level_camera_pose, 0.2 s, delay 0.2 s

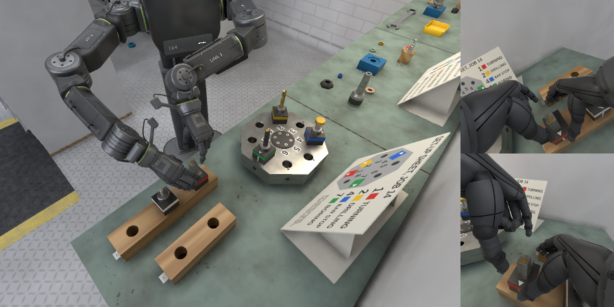R -114 585 418, 41 82 41, 71 0 -70, 75, tips 13 -4 104, 18 83 106, 3 83 106, -10 83 102, -24 83 88. L -96 536 440, -18 97 -19, -71 0 71, 40, tips 13 -2 105, 13 -73 105, 5 -36 63, -8 -34 56, -17 -32 50. Base. Camera 720, 1 77 64, 100 -1 0
R471646354541582541571500430075t500500500i500500500m500500500r500500500l500500500 L476634360482597481429500571040t500500500i500500500m500500500r500500500l500500500 B500500500

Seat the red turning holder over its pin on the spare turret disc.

R474658357540582541571500430075i500501500 L475645359482597481429500571025t500492499i500510500m500500499l500500499
